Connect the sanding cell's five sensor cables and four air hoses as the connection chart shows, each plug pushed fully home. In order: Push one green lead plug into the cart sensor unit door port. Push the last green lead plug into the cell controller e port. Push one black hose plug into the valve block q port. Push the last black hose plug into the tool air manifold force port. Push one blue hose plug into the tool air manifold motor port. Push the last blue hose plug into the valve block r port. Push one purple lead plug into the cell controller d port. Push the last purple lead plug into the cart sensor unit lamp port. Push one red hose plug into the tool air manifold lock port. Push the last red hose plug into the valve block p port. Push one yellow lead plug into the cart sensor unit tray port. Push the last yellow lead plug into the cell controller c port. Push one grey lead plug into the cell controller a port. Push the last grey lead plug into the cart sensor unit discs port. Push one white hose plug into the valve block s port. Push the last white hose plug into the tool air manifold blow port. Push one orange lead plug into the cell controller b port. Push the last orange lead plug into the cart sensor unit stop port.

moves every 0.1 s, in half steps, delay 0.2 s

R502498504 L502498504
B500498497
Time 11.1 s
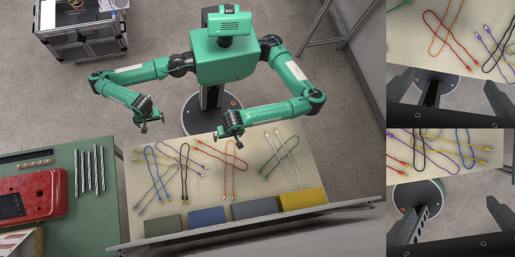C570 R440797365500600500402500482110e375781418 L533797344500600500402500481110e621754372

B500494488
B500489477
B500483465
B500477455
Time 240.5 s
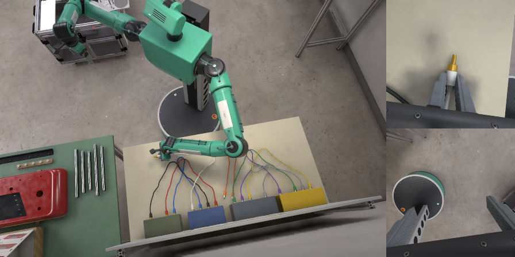C570 R340797465500600501416500554110e330780549 L438885346459591494486500599014e543796333

L502448492500494500500
L503428485500484500500e511464499
L502418471500466500500e511462499
L502418453500452500500e506466499
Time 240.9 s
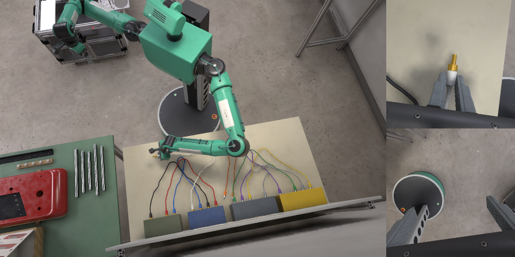C570 R340797465500600501416500554110e329780548 L438875344460591492480500598014e545791333

L502428437501444502500e497476499
L504440425501442502500e494480497
L503458414500442500500e484486495
L503476407498444501500e474494494
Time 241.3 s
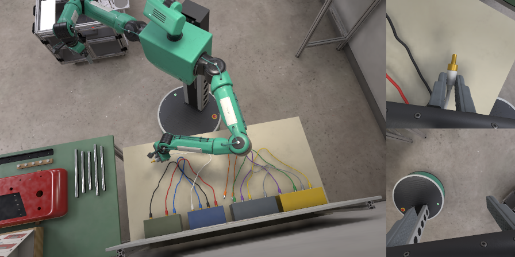C570 R340797465500600501416500554110e330780549 L438859331466591477443499582014e546784333

L503492402498442501500e467502493
L503502402500442500500e461506492
L504506404499444498500e454508491
L502508405497444499500e452510492
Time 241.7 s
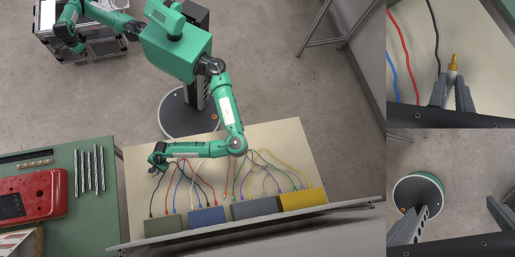C570 R340797465500600501416500554110e329780549 L438857309479591464413500550014e540784332

Re498504496 L502512408498444501500e446512493
L504516409498446501500e444514494
Re498502496 L506522416498450501500e441518496
L507528425500456500500
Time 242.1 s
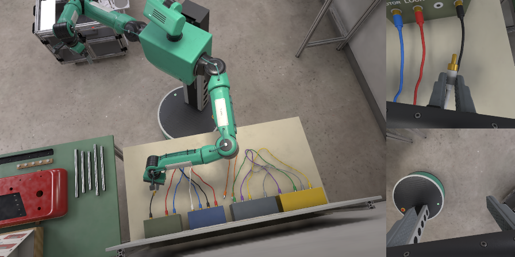C570 R340797465500600500416500554110e329781548 L438860288496591458400500509014e528786330

L507530434499468498500
L508536441497482499500
L508536452498492501500
L508534466
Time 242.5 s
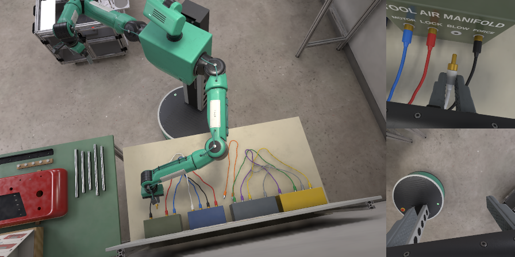C570 R340797465500600501416500554110e330780549 L439867273508591458401501483014e518791330

L506524478
L503516489
hold
hold
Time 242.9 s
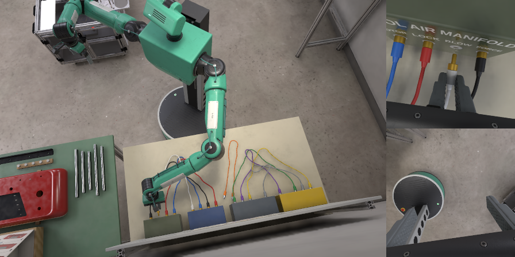C570 R340797465500600501416500554110e330779549 L440873267508591458402500482014e515795331

L503498501
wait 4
L503498501
hold
hold
L504498498
L506498494
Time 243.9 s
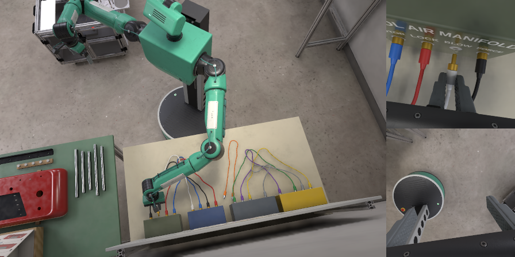C570 R340797465500600501416500554110e330780549 L440873267508591458402500483014e515795331

L505498493498502501500
L503498494
L504498495
L503498494
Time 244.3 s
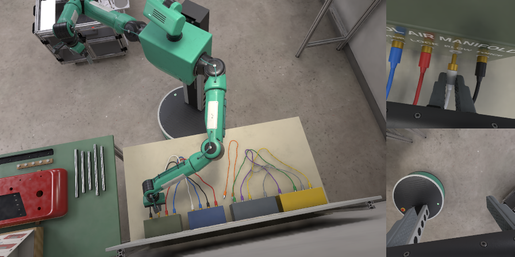C570 R340797465500600501416500554110e330780549 L440873265507590457401500483014e515795331

L504498491
L504498491
L506498490
L507498487
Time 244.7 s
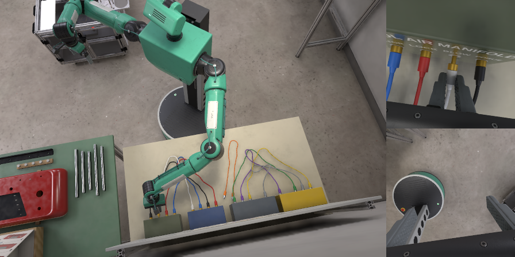C570 R340797465500600501416500554110e330780549 L441873264507590458401500484014e514796331

L507500484
L506500485
L507498484
L507498480e489496501
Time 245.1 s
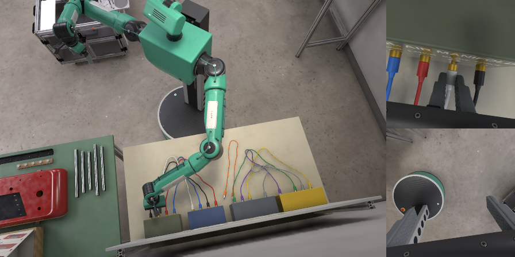C570 R340797465500600500416500554110e330780549 L441873262507591458401500484014e514796331

L508500477
L509500475
L508500477
hold
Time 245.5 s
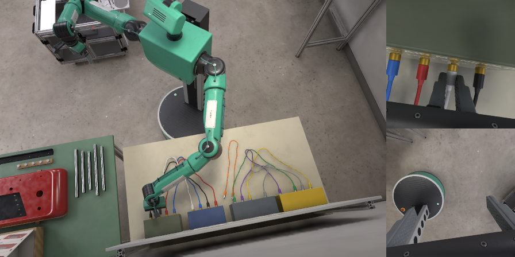C570 R340797465500600500416500554110e329780548 L441873261507591459401500483014e512796331

L508500482496500500500
hold
hold
L506500490
L504500498496500500512
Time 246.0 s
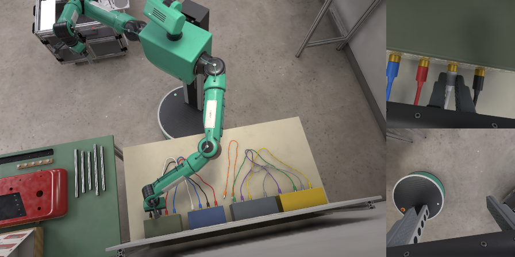C570 R340797465500600500416500554110e329780548 L441872260507591460401500483014e512796331

L503498501
hold
L502496504
L502494504
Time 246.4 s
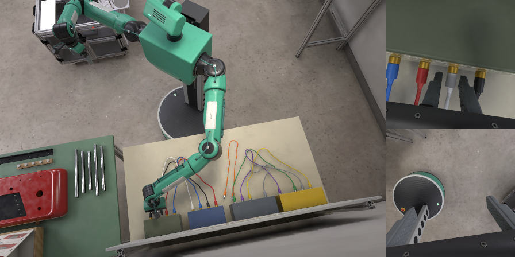C570 R340797464500600501416500554110e330780549 L441873260507591458402500483026e513796331

L501486506
L502474512
L508456527
L523446547500502500503
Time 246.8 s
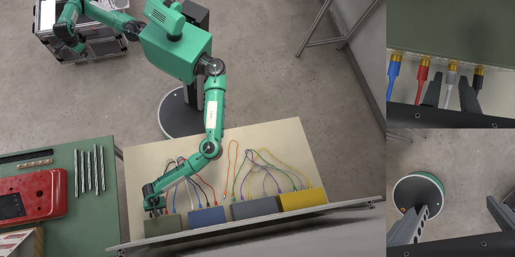C570 R340797465500600501416500554110e330779549 L441870261507590458401500483026e514794331

L546452566503504501500e577466499
Re495510491 L569466579505504502500e596470504
L587480580508506502500e610480513
Re494514489 L596488575510508501504e612488521
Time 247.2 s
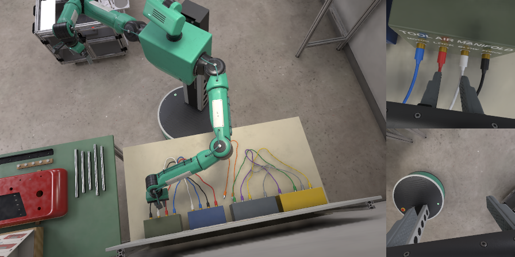C570 R340797465500600501416500554110e330779549 L450860275506591459401500485029e531787331

L605492570509508500500e611490528
L609498565509508500503e614498537
Re496510493 L610500563510508501500e609496545
L613502563510508501503e610498554
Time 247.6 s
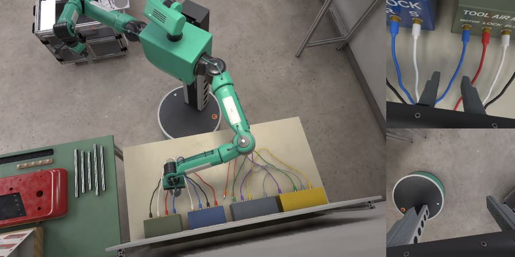C570 R340796465500600501416500554110e330779549 L472858290502593464400499492036e557785337

L613502563509508500500e604498559
L612500562511506499503e601496568
L612500562511506499500e596498575
L610500563509508500500
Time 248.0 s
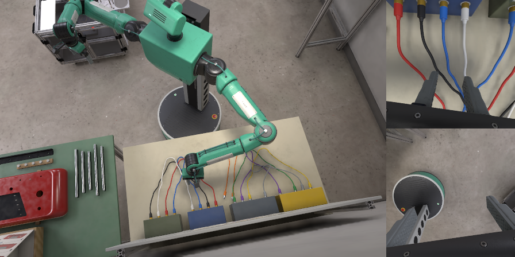C570 R340796465500600501416500554110e330780549 L496858303500595470400499497042e581784350

L613502563509508500500
L610502563509508500505
L604512559509508500500
L595524557506506499500
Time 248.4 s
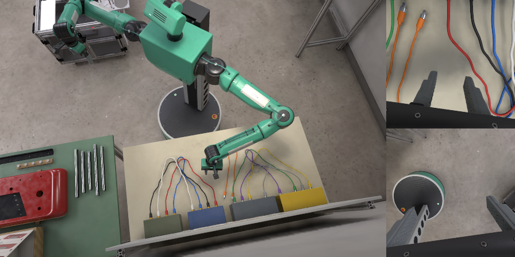C570 R340796465500600501416500554110e329780549 L520859317498597476400499504047e602784371

L583538550506506499500e541498578
Re498504496 L573546545506506499503e530500563
L563554540506504499500e523498549
L553556535504504500500
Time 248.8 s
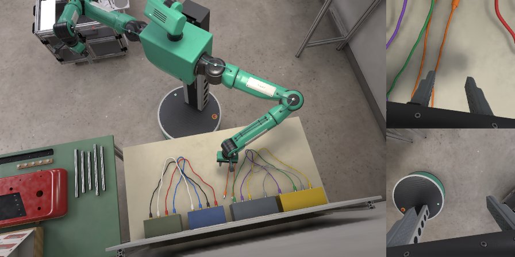C570 R340797465500600500416500554110e329781548 L539867328498598481400499509050e612783389

L539558524
L525558512
L511554503
L504544498
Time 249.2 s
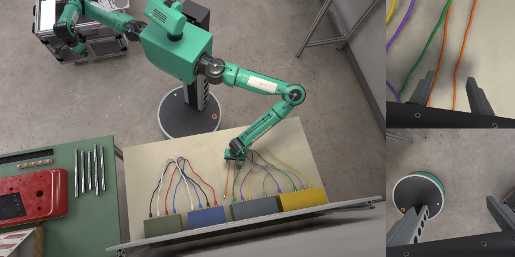C570 R340797465500600501416500554110e329781548 L548880333497599483401499510050e614782393

L501526497
L500510500500500500460
L501502502500500500460
L499500503500500500460
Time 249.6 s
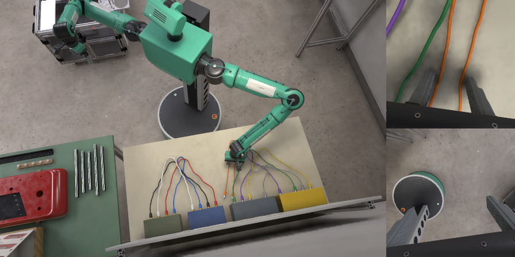C570 R340797465500600501416500554110e329781548 L549886332498599483401500510043e612782389

L496500502500500500479
hold
hold
L498500501
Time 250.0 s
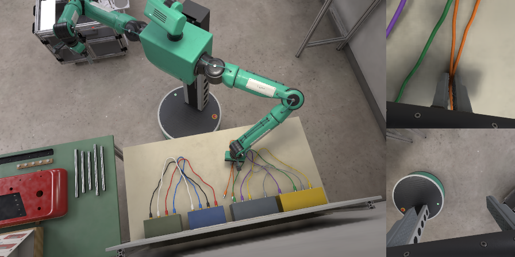C570 R340797465500600501416500554110e329781548 L549886333498599483401500510008e612782389

L488500507499496503500
L475500512498490501500
L458500519500482500500
L446498525498474501500
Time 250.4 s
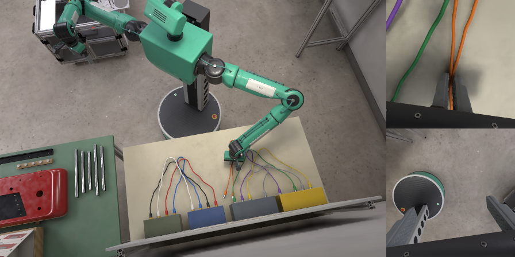C570 R340796465500600501416500554110e329781548 L546886333499598482400500506008e611782387

L442498527498470501500
L445498528498470501500
L448498531497470499500
L450498537497470499500
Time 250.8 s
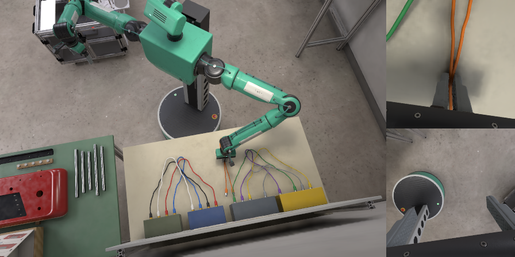C570 R340797465500600501416500554110e329781548 L534886339502598481401500485008e607784378

L457498542497470499500
L464498547497472499500
L476498543498480501500
L486498533500488500520
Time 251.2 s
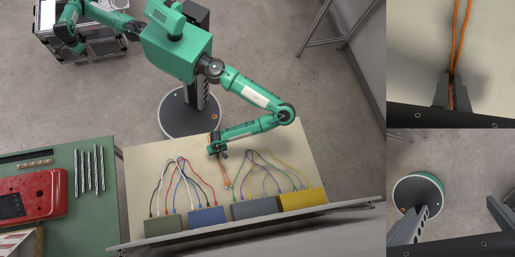C570 R340797465500600501416500554110e329781548 L524886348508598480407500464008e600787369

L494500517500494500500
L498500505
hold
L503496501
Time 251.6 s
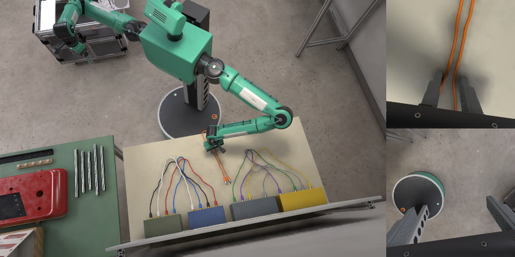C570 R340797465500600501416500554110e329781548 L522886352509598480409499458028e598788367

L506480494497500499500
L509460484495500498500
L516450464491500496503
L530450442487500493505
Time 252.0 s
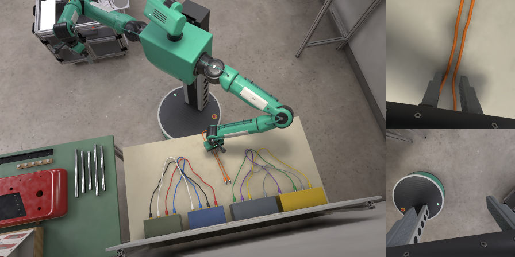C570 R340797465500600501416500554110e329781548 L523882350509597478409499458028e600786369

L538464424487500493500
L543478412484500493507
L546484409484500493500
L542486411484500493508
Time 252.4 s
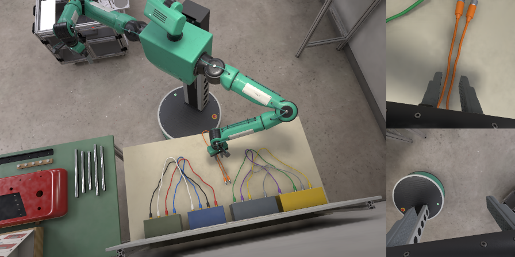C570 R340797465500600501416500554110e329781548 L530874334514594469409500458028e604785375

L537486422485500494500
L528490443491500496500
L516494471
L505496493
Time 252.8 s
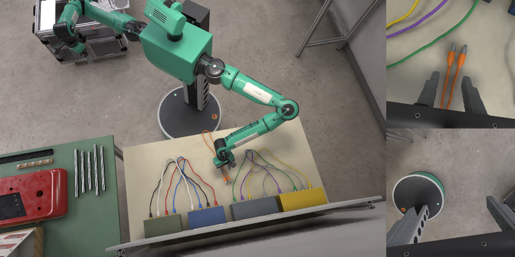C570 R340797465500600501416500554110e329781548 L538871317518590460409500458036e605784376

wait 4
L499500503
hold
hold
hold
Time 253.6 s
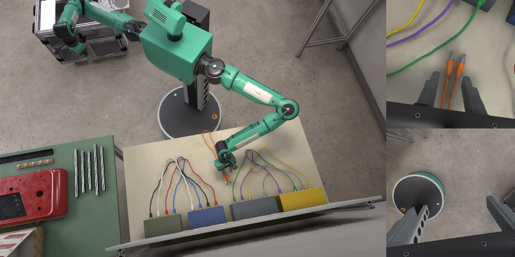C570 R340797465500600501416500554110e329781548 L538871316518590460409500458036e605784375

L505506497497500511494
L511516494494500522485
L516520491493502529500
L515522490492502534500
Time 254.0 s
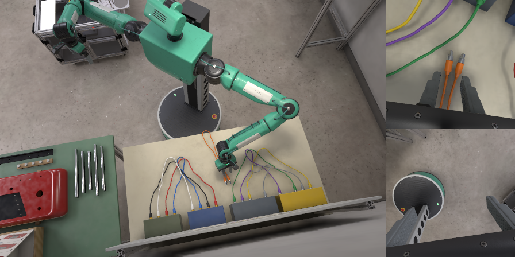C570 R340797465500600501416500554110e329781548 L539873315511590458409492458021e607783379

L515524490493502536500
L512524489493504533500
L507530484495502521500
L500534484498502508497
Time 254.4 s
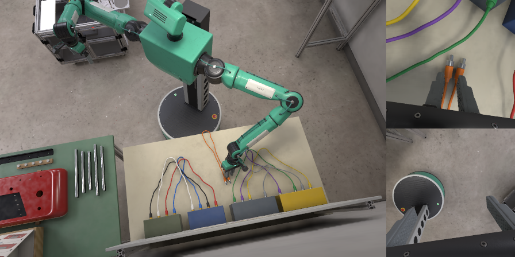C570 R340797465500600501416500554110e329781548 L542879312487588453414467461021e611781387

L498526488498500501497
L499510494500500500497
L500500500500500500500
hold
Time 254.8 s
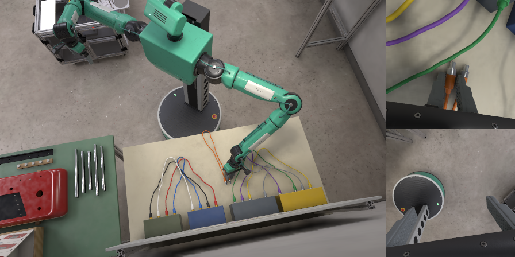C570 R340797464500600501416500554110e329781548 L542884309484587453415464462018e609782383

hold
L501498502500500500494
hold
hold
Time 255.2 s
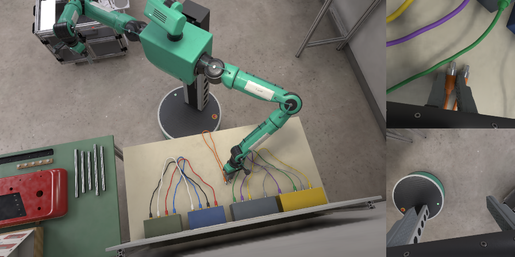C570 R340797465500600501416500554110e329781548 L542884310484587453415464462014e609782383

L504498503502500495500
L509498504504500486497
L510498506507500484500
L510496506507500484509
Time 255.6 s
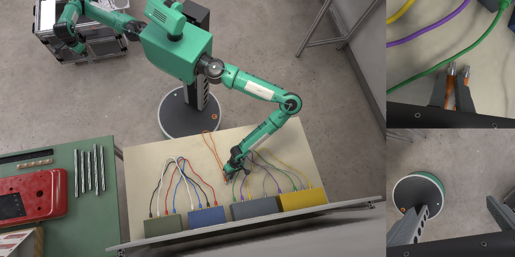C570 R340797465500600501416500554110e329781548 L543884310488588454413468461014e609782382

L507498505
hold
hold
L501498502501500497500
